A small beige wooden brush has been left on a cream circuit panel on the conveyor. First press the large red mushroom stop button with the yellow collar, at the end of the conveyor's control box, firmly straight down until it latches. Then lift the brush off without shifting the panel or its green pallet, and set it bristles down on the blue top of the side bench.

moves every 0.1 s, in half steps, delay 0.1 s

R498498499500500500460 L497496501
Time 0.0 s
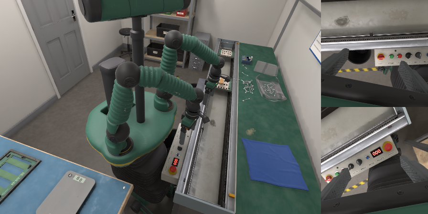C541 R540690403500600500443500418110e471589387 L584690483500600500443500418110e516587469

R495510497500500500460
R488528493500500500460
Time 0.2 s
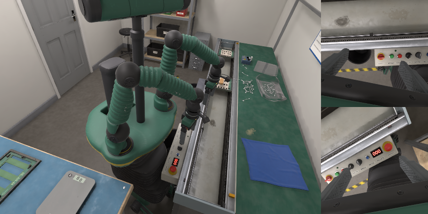C541 R540691403500600500443500418092e471589387 L584690483499600500443500418110e516587469

R482550488500500500460 L497498498
R478568481501500498460
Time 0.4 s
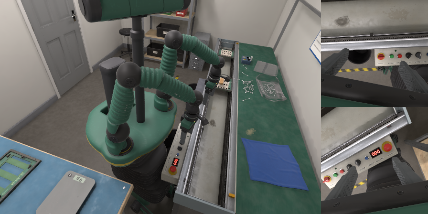C541 R538696402500600500443500418063e472589387 L584690483499600500443500418110e516587469

R476580477501500498460
R474586476500500500460
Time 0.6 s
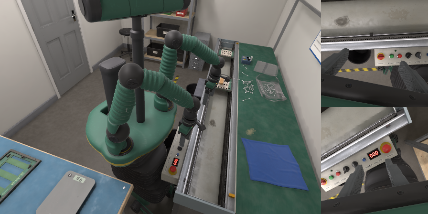C541 R536705400500600500443500418034e475590386 L584690483499600500443500418110e516587469

R472588476498500499466
R472588476
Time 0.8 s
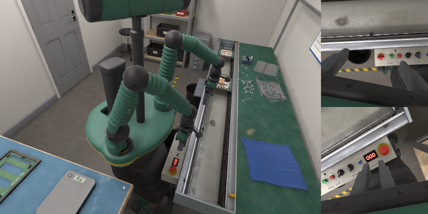C541 R533717396500600500443500418000e480591384 L584690483499600500443500418110e516587469

R473584478
R474580481501500498500
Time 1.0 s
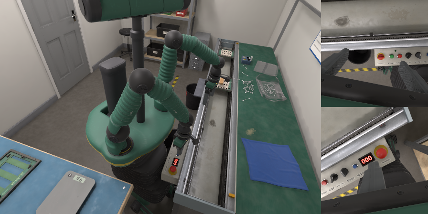C541 R531724395500600500443500418000e485594383 L584690483499600500443500418110e516587469

R476568485
R481550485
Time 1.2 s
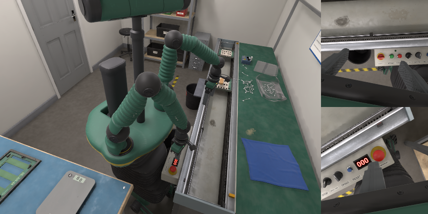C541 R528734393500600500443500418000e491596383 L584690483499600500443500418110e516587469

R489528491
R493508496
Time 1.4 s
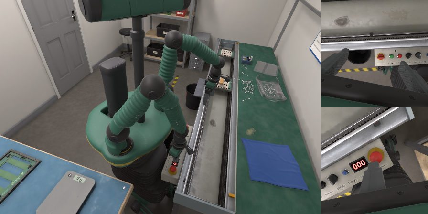C541 R527736392500600500443500418000e494598382 L584690483499600500443500418110e516587469

hold
R498496499
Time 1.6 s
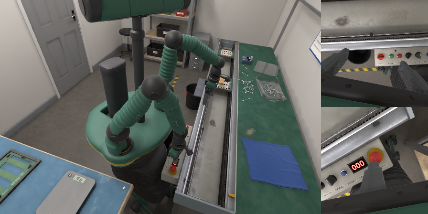C541 R527736392500600500443500418000e493598382 L584690483499600500443500418110e516587469

hold
hold
hold
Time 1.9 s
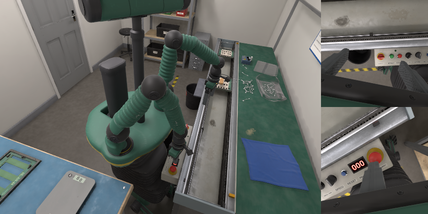C541 R527736392500600500443500418000e494598383 L584690483499600500443500418110e516587469

R497496498
hold
hold
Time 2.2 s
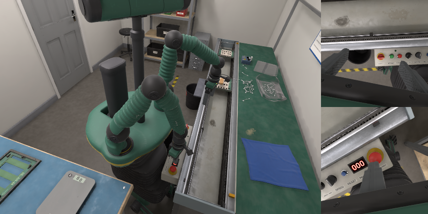C541 R527736392500600500443500418000e493598382 L584690483499600500443500418110e516587469

hold
Re500502491
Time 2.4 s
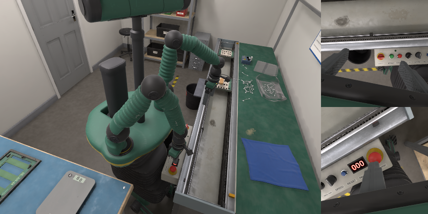C541 R527736392500600500443500418000e493598382 L584690483499600500443500418110e516587469

Re502504476
Re503504465
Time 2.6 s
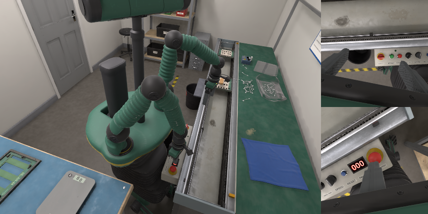C541 R527736392500600500443500418000e493598380 L584690483499600500443500418110e516587469

Re503506463
Re502510460
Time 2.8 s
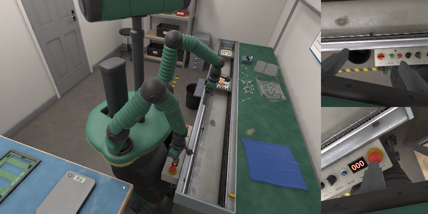C541 R527736392500600500443500418000e494599376 L584690483499600500443500418110e516587469

R497504501e507514463
R497526501e527522481
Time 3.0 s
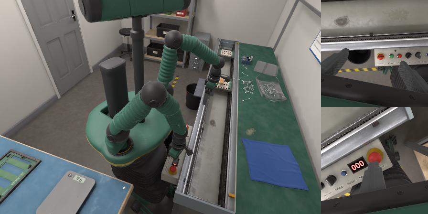C541 R527737392500600500443500418000e494600372 L584690483499600500443500418110e516587469

R497550501
R496566500
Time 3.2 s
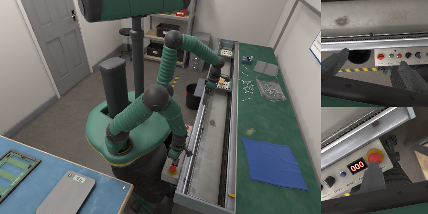C541 R527742392500600500443500418000e499603372 L584690483500600500443500418110e516587469

R496564500
R496548500
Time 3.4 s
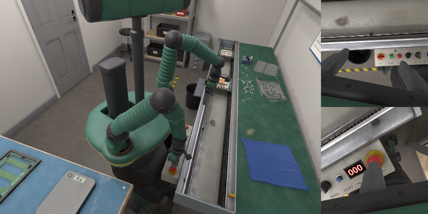C541 R527749392500600500443500418000e505608375 L584690483499600500443500418110e516587469

R494532499
R495524497
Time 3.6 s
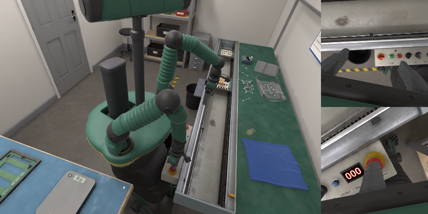C541 R527753392500600500442500418000e508610378 L584690483499600500443500418110e516587469

R497518498
R497512498
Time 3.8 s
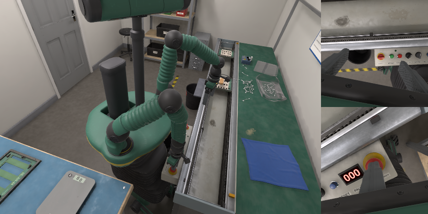C541 R526756392500600500442500418000e510612381 L584690483500600500443500418110e516587469

hold
hold
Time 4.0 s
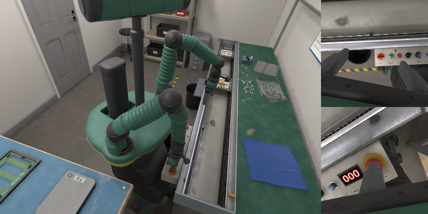C541 R526756392500600500442500418000e510612381 L584690483500600500443500418110e516587469

R498480499 L518498496500508500500
R501452498500500500540 L541498496500516500500
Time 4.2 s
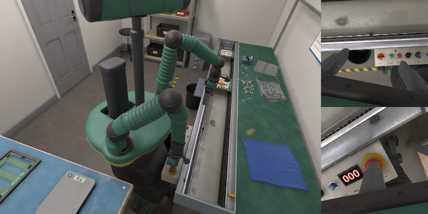C541 R526753391500600500442500418000e509611380 L587690483499600500439500420110e517587469

R501420498500500500540 L562500496500524500500
R498402499500500500540 L574502498501530498500
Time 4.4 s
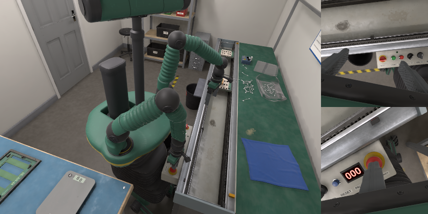C541 R527747391501600500442500418000e503606375 L592691482499600500434499425110e523588470

R497390501500500500540 L583502498501534498500
R497384501499500502540 L589502497499534497500
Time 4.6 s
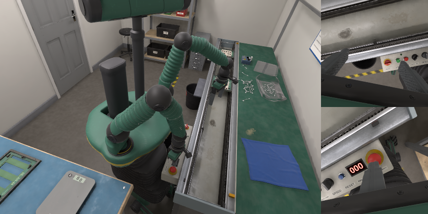C541 R527732391501600499442500418006e493599372 L604691482499600500423499436110e532590470

R497382498501500503540e401452497 L590504495499534497500
R497384498501500503540 L589506497499534497500
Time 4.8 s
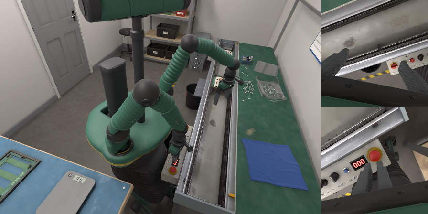C541 R527723391501600499442500418028e482594372 L611692482499600500418499443110e540593471

R495386497501500503540 L589504497501534498500
R494386499501500503540 L588504498501534498500
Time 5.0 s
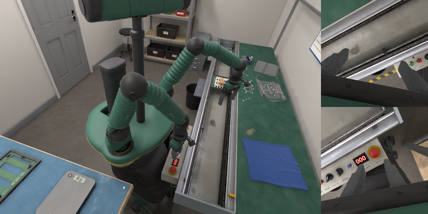C541 R527711391501600499442500418057e471589377 L621693482498600500411499454110e548597472

R495388502501498503540 L585504499500534496500
R495394504502498501529 L579506498500532496500
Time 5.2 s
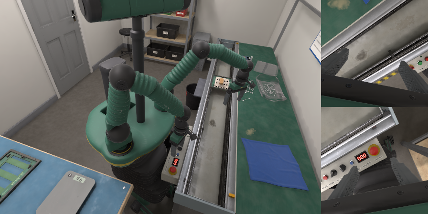C541 R527700391501600499442500418085e462587387 L630694482499600500406499465110e556602473

R496414503 L563504498499526497500
R496438500 L545500497501518498500
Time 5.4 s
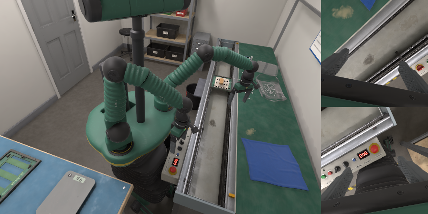C541 R527690391502600499443500418100e456587396 L637694482499600500403499475110e562607474

R494466499 L524498497502510497500
hold
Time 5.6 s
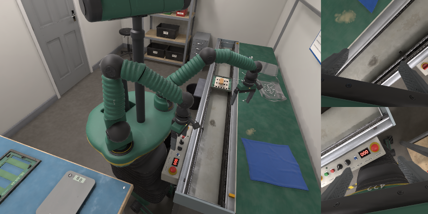C541 R527687391501600499443500418100e454587398 L641695482499600500402499479110e564609474

R494496499
hold
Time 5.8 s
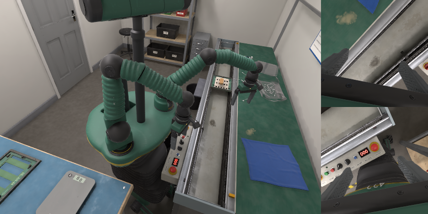C541 R527686391501600500443500418100e455587398 L640695481500600501402500479110e564609474

hold
hold
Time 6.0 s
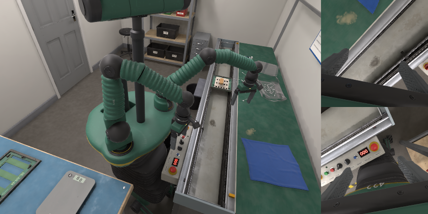C541 R527686391501600500443500418100e455587398 L640695481500600501402500479110e564609474

L497494501
L497492501
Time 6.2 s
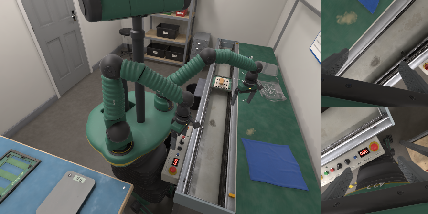C541 R527686391500600500443500418100e455587398 L641695481500600501402500479110e564609474

L496492500
hold
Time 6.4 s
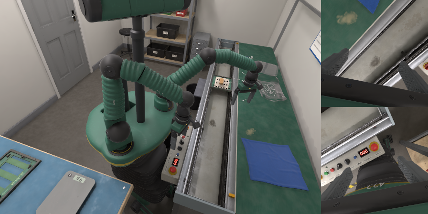C541 R527686391500600500443500418100e455587398 L640694482500600501402500479110e564609474

hold
hold
B498500500
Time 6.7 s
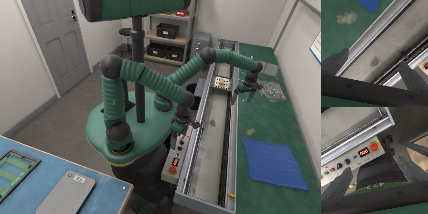C541 R527686391500600500443500418100e455587398 L640694482500600501402500479110e564608474

B493501501
B485502501
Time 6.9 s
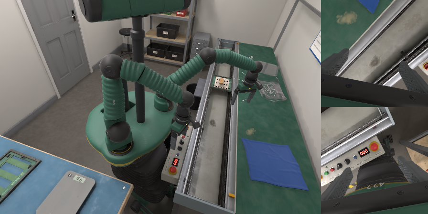C541 R526687392500600500443500418100e454587398 L640694482500600501402500479110e563609475

R494496503500500500500 B476503501
B468504502
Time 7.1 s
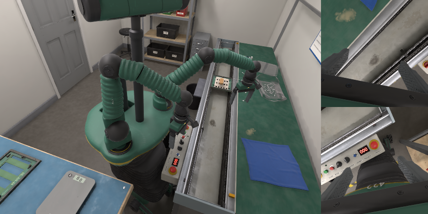C541 R523687395500600500443500418100e450587402 L636694486500600501402500479110e559608478

L493494505 B460505503
B454505503
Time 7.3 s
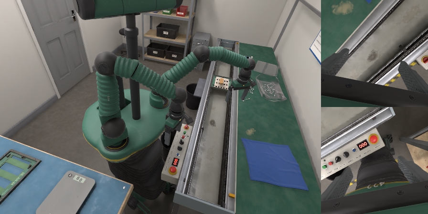C541 R516687401500600500443500418100e444587407 L629694493500600501402500478110e552608485

B448506503
B443506504
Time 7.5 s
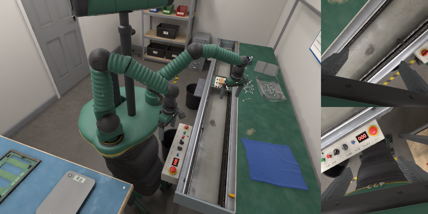C541 R508686409500600500444500417100e436587415 L620694501500600501402500478110e544608493

B438507504
B435508505
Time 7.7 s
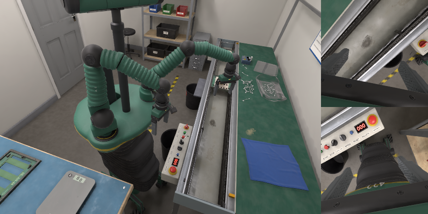C541 R498687418500600500444500417100e426587423 L610694511500600501403500477110e533608502

B432508505
B431508505
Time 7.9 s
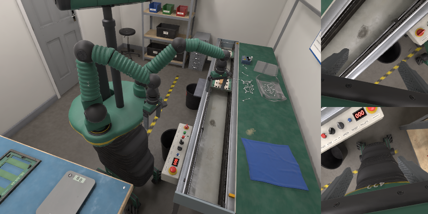C541 R487686429500600500445500417100e415587433 L598694522500600501403500477110e522608512

B430508505
B431508504
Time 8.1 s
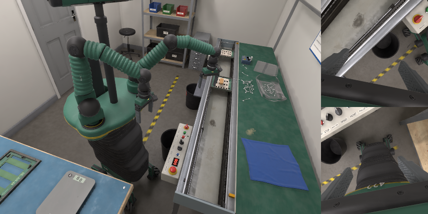C541 R475686439500600500445500416100e403587443 L586694533500600501403500476110e509609523

B433507504
B436507505
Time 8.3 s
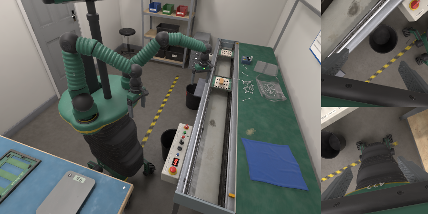C541 R464686449500600500446500416100e392587452 L574694544500600501403500475110e498609533

B439507505
B443507504
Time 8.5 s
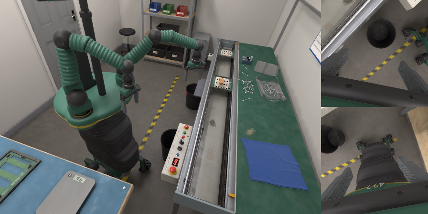C541 R454686458500600500447500415100e382587460 L563694554500600501403500474110e487609542

B449506503
B456505503
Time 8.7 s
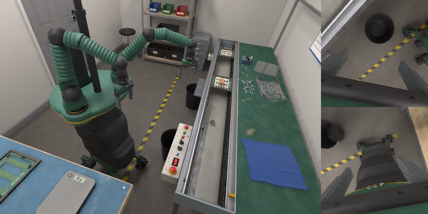C541 R445686466500600500447500415100e373587468 L553694562500600500403500474110e478609550

B462504503
B469504502
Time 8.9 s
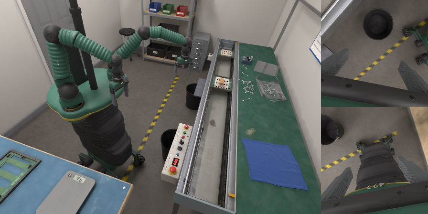C541 R438686472500600500447500415100e367587473 L546694568500600500404500474110e471609556

B477503501
B486502501
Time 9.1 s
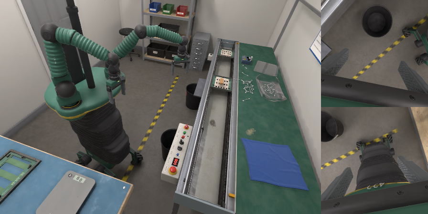C541 R434686475500600500448500415100e362587476 L542694572500600500404500473110e466609559

hold
B499503499
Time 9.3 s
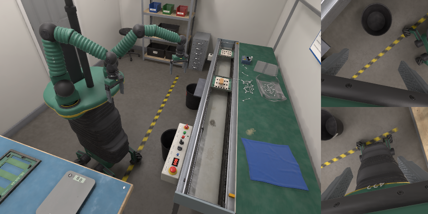C541 R433686476500600500448500415100e361587477 L541694573500600500404501473110e465609561

B499508497
B499515495
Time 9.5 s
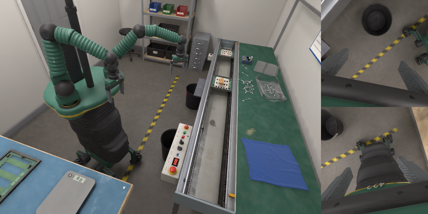C541 R434687476500600500447500415100e362587479 L542694573500600501404500474110e466609562

B499522493
B498528492
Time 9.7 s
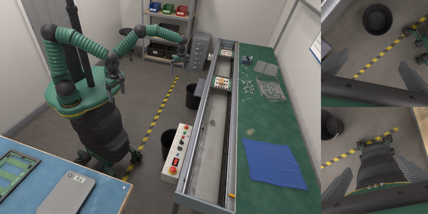C541 R435686479500600500446501416100e364587483 L544693575500600501403501475110e469609565

B497534490
B497540488
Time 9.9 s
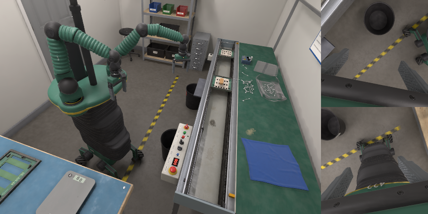C541 R438686485500600500445500416100e366587490 L548694579500600501403501476110e473609570

B496545486
B496550484
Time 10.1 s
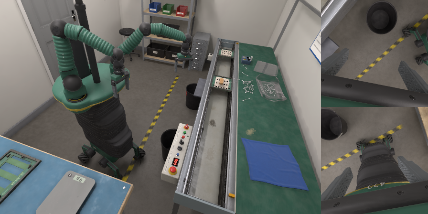C541 R442686493500600500444500417100e370587498 L554694584500600501402500478110e478609577

B496555483
B495559482
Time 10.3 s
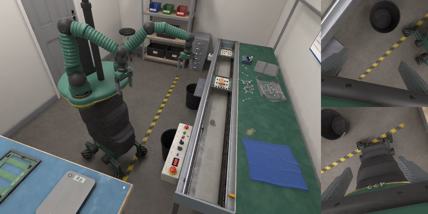C541 R448686504500600500441500419100e375587509 L563694592500600501402501481110e485609584

B495562481
B495565480
